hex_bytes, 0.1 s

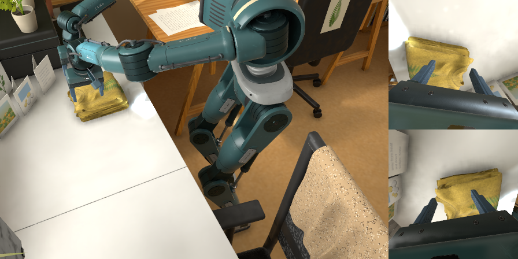R -409 828 992, -4 99 -10, 91 8 42, 82. L -362 830 891, -13 99 10, -90 -7 -42, 82. Base. Camera 931, 1 75 66, 100 -1 0

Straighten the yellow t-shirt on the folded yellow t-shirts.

7FA82C7FD7C97F38163998027D27FC8357F37F8381800800800
